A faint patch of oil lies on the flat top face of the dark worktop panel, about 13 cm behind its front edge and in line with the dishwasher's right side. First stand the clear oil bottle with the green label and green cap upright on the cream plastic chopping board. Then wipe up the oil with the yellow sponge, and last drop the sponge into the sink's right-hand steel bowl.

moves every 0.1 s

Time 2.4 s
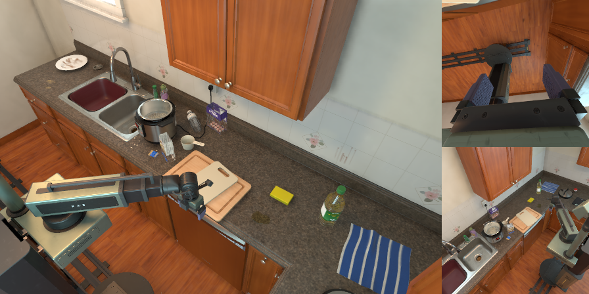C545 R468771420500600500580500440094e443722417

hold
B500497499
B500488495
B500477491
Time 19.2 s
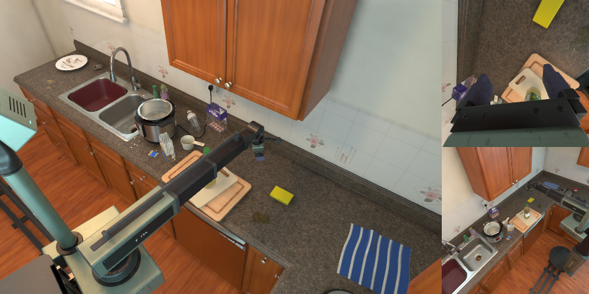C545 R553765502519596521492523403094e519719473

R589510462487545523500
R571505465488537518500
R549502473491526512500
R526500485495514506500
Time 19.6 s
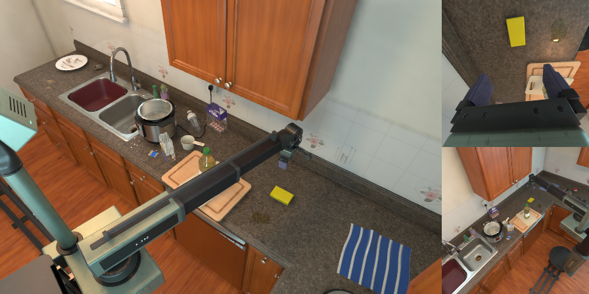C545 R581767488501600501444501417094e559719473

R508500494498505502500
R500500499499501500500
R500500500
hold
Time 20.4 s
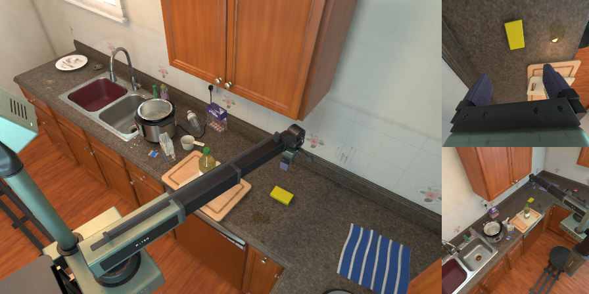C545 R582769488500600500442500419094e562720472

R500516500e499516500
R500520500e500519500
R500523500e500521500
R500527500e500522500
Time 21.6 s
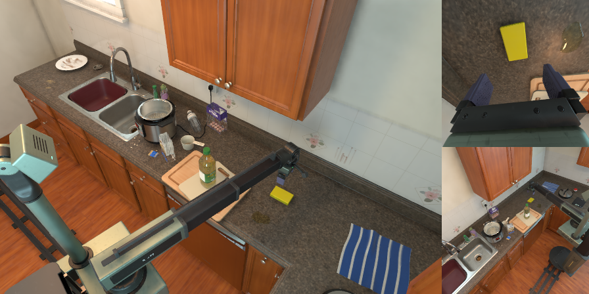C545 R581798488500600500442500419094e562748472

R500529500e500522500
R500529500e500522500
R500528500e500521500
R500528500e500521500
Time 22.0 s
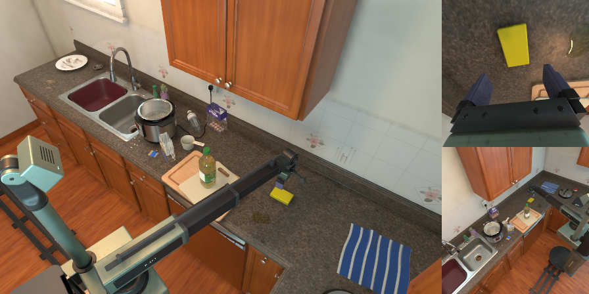C545 R581807488500600500442500419094e562758472

R500528500e500522500
R500529500e500522500
R500528500e500522500
R500528500e500522500
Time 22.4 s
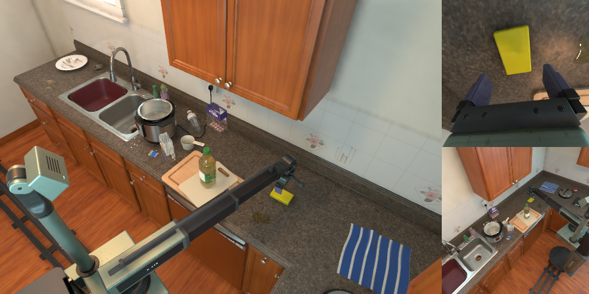C545 R581818488500600500442500419094e562768472

R500529500e500522500
R500529500e500522500
R500528500e500522500
R500528500e500522500
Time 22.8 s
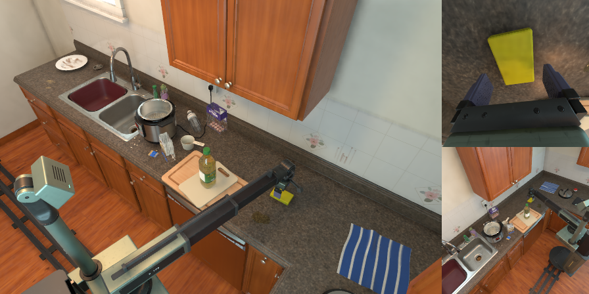C545 R581828488500600500442500419094e562778472

R500526500e500522500
R500523500e500521500
R500517500e500518500
R500510500e500510500
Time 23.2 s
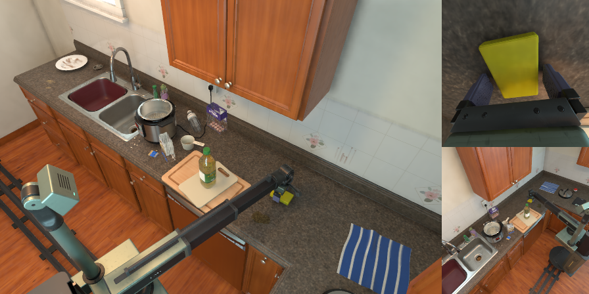C545 R581836488500600500442500419094e562787472

R500504500e500504500
hold
hold
R500500500500500500460
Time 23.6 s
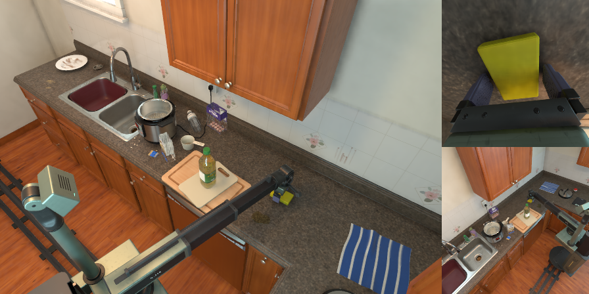C545 R581837488500600500442500419094e562789472

R500500500500500500460
R500500500500500500460
hold
R500500500500500500464
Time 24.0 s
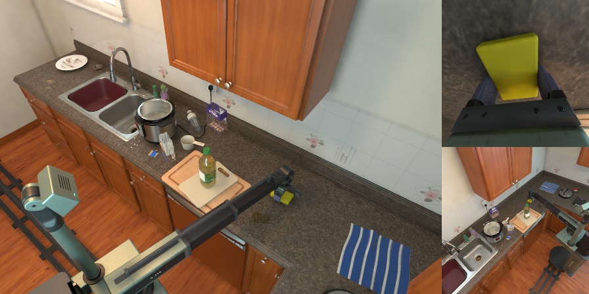C545 R581837488500600500442500419066e562789472

hold
hold
hold
hold
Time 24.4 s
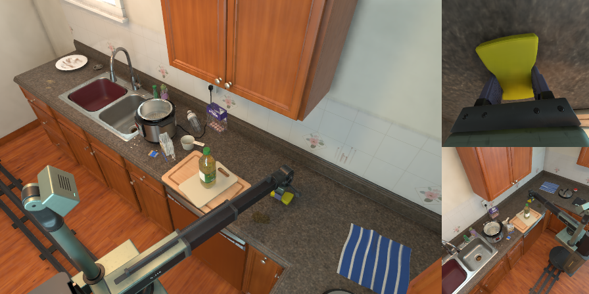C545 R581837488500600500442500419053e562789472

hold
hold
R500502500
R500503500
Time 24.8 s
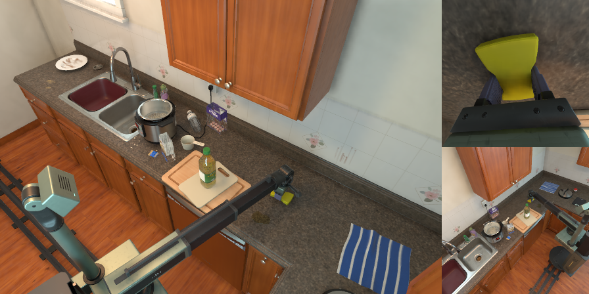C545 R581838488500600500442500419053e562789472

hold
hold
R495501497500500500505
R489501492500500500504
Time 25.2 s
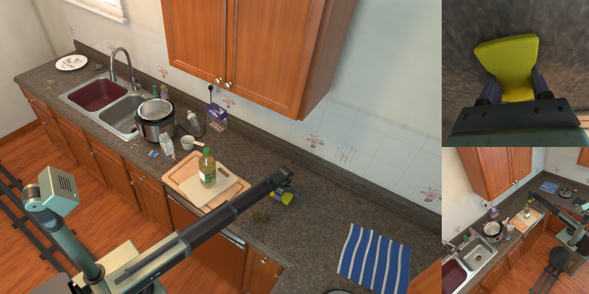C545 R581838487500600500442500419053e561789472

R482500487
R477500485
R474500484
R474500484
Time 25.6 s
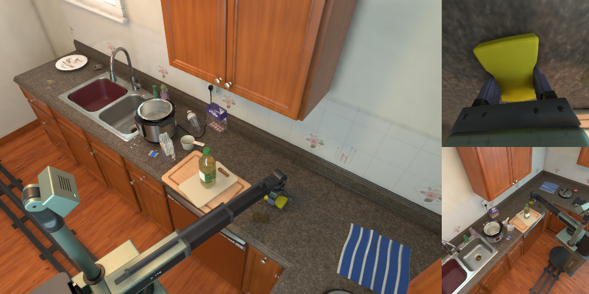C545 R571838481501600500442501419058e552789466

R474500483
R475500483
R476500482
R477500481
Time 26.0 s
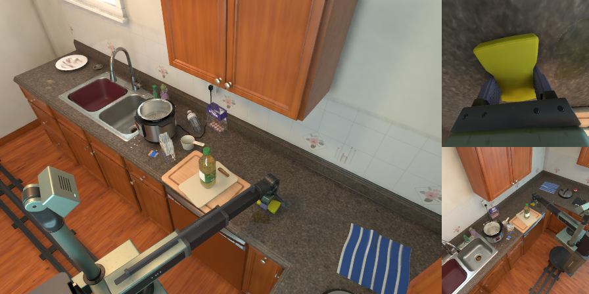C545 R560838473501600500442501419058e542789458

R477500480
R478500478
R479500477
R481500477
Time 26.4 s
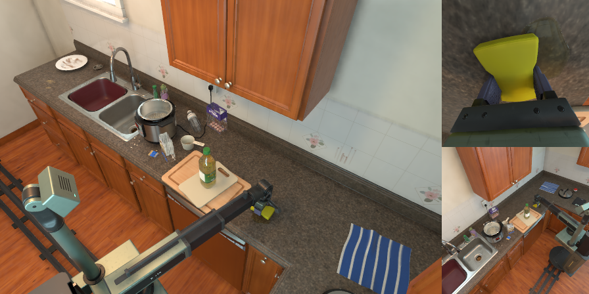C545 R551838464501600501442501419058e532789449

R482500476
R482500475
R483500475
R485500474
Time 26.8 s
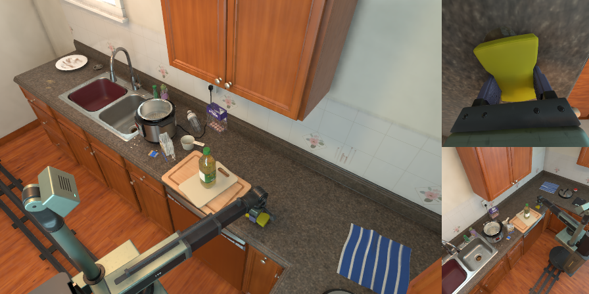C545 R544838453501600501442501419058e525789439

R490500473
R497500473
R510500481
R520500492
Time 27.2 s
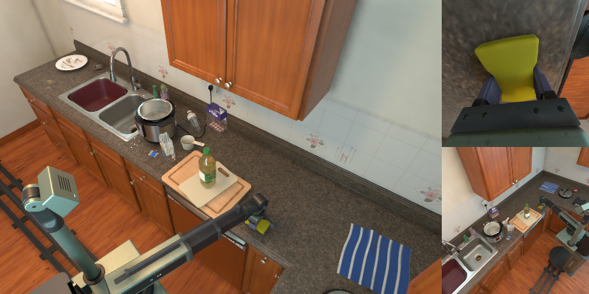C545 R544838444500600501442501418058e523789430

R525500505
R525500515
R522500521
R516500525
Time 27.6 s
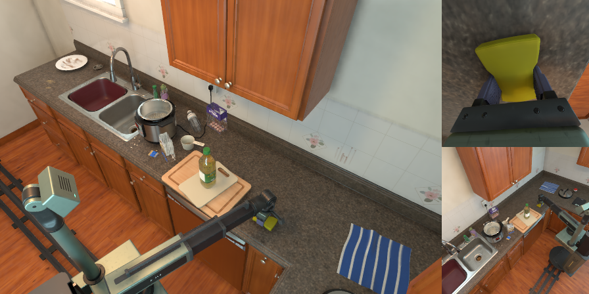C545 R555838451500600500442500419058e533789436

R508500527
R501500527
R490500518
R479500507
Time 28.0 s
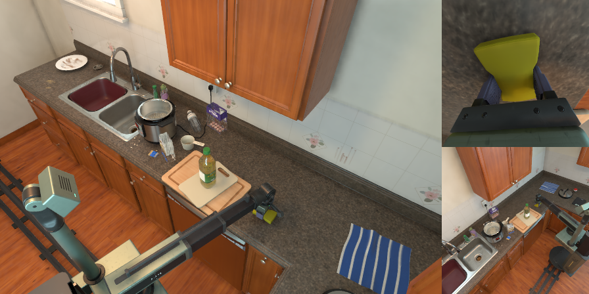C545 R554838459500600500442500419058e534789445

R474500494
R475500486
R479500480
R484500475
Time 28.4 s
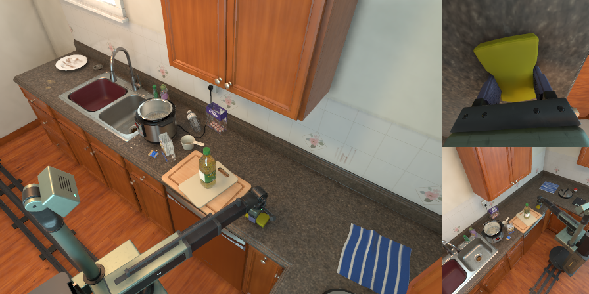C545 R544838453500600500442500419058e524789439

R492500472
R500500473
R512500483
R522500495
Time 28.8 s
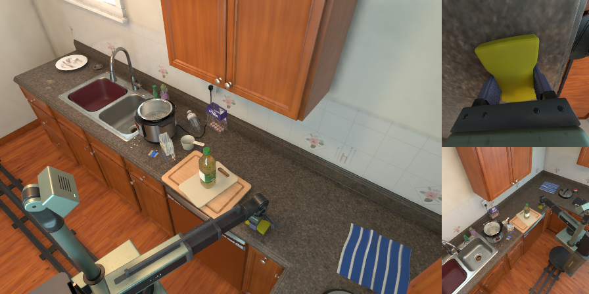C545 R544838444500600500442500419058e524789430

R526500508
R523500517
R519500523
R515500526
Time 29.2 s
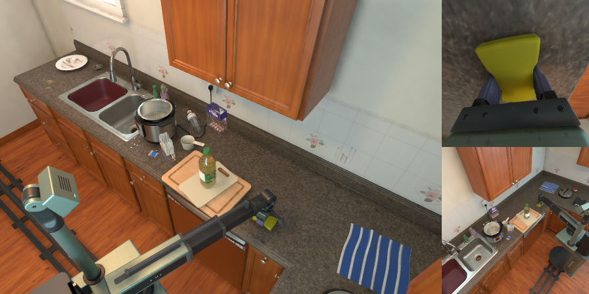C545 R555838451500600500442500419058e533789436

R508500528
R499500526
R488500515
R479500502
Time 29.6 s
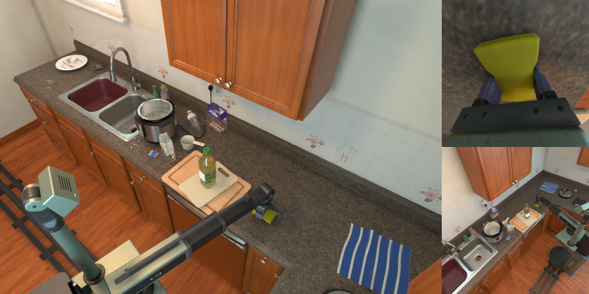C545 R553838459500600500442500419058e534789445

R478500489
R480500479
R483500474
R485500473
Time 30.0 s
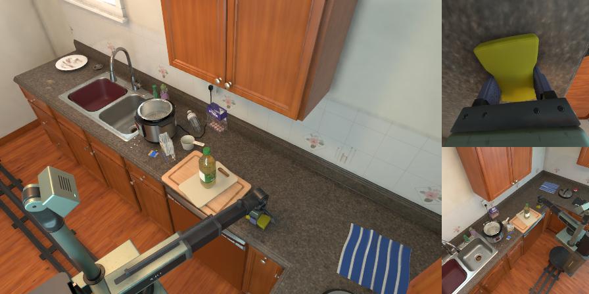C545 R545838450500600500442500419058e525789437

R486500473
R486500473
R487500476
R489500481
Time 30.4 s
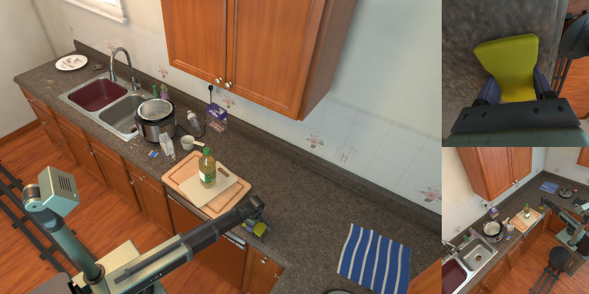C545 R539838440500600500442500419058e519789427

R492500486
R494500490
R496500494
hold
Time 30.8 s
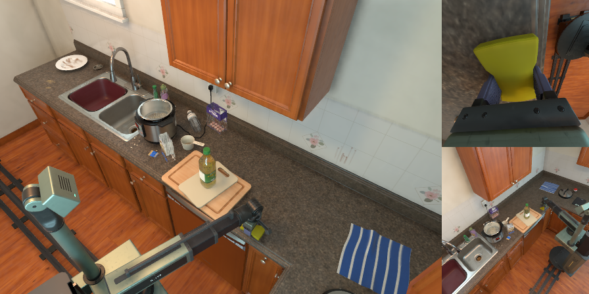C545 R537838436500600500442500419058e516789423

hold
hold
R500497500
R500491500e500491500
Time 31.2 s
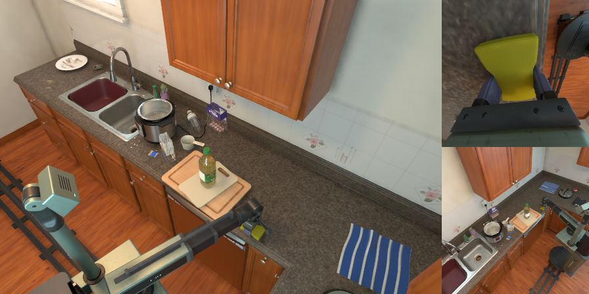C545 R537837436500600500442500419058e516789423

R500483500e500484500
R500478500e500479500
R500478500e500478500
R500483500e500483500
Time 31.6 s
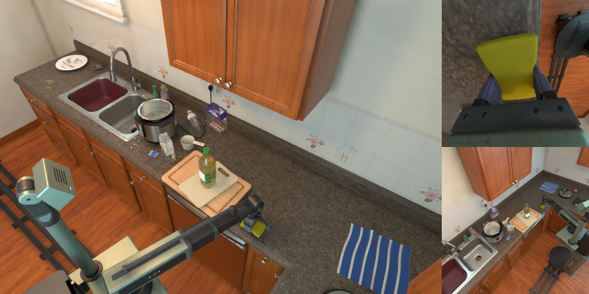C545 R537828436500600500442500419058e516781423

R500491500e500491500
hold
hold
hold
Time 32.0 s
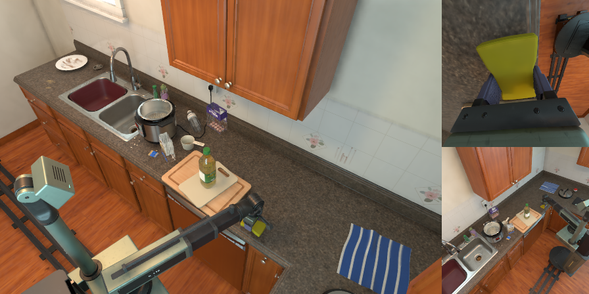C545 R537827436500600500442500419058e516778423

R493500502500499500500
R474500509500496500500
R447500518500491500500
R424500521500487500500
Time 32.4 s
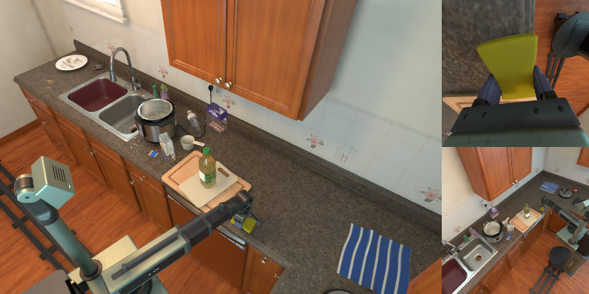C545 R521827442500600500450500413058e505778425

R411500518500485500500
R410500511500485500500
R421500504500486501500
R443500499500490501500
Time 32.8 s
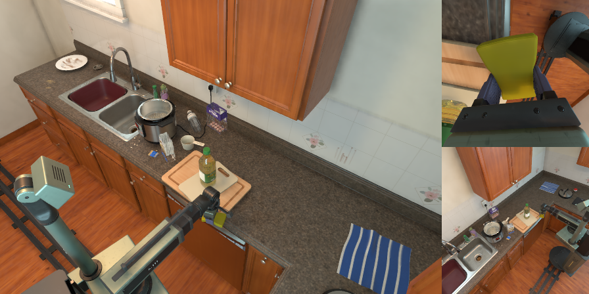C545 R485827445501600499470500405058e471778426

R470500498501495501500
R490500499501498501500
R499500500
R500500501500500501500
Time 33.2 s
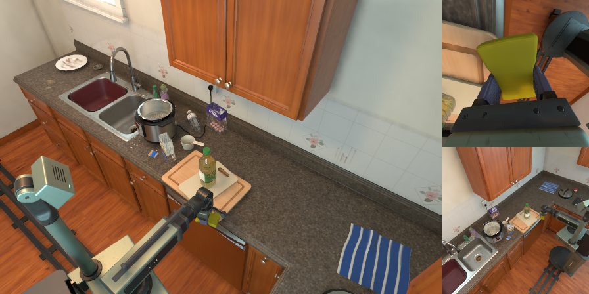C545 R480827445501600500473500404058e464778425

hold
R501500500 B500501500
B499505502
R500500500 B498510504
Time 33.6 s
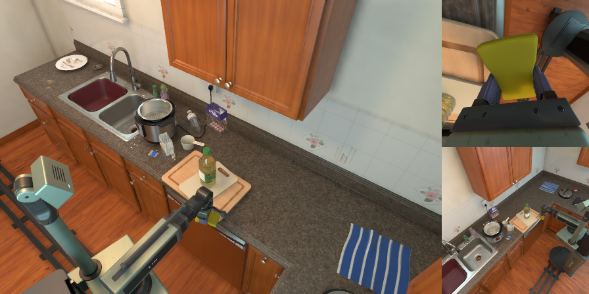C545 R479827446500600500473500404058e464778426

B497517506
B495523507
B494529509
B494535512
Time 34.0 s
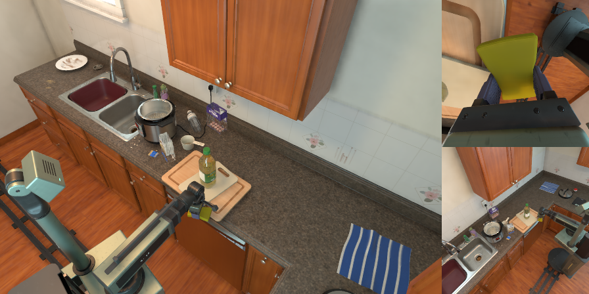C545 R467827455500600500475500403058e455778433

B493540514
B492545515
B492550517
B492555518
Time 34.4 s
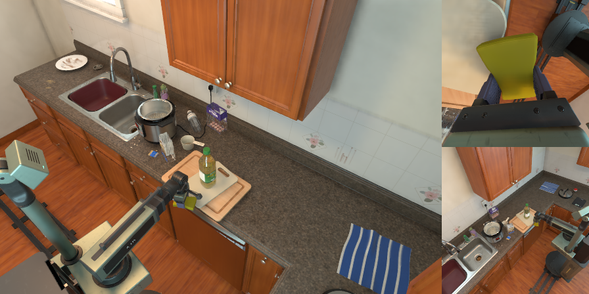C545 R445827471500600500480500402058e435778448

B492558519
B493562521
B494565522
B494568522
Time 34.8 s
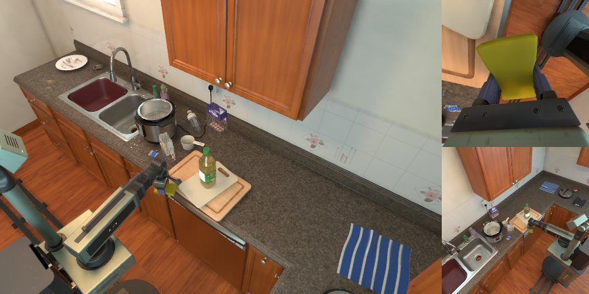C545 R420827490500600500486500401058e408778468

B495570523
B496571524
B497572524
B499572523
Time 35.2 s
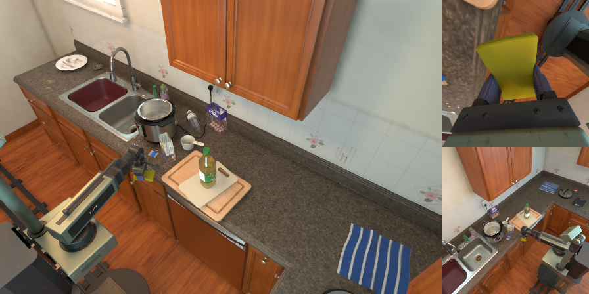C545 R383827516500600500494500400058e376778491

B501571523
B502570523
B502568523
B503566522
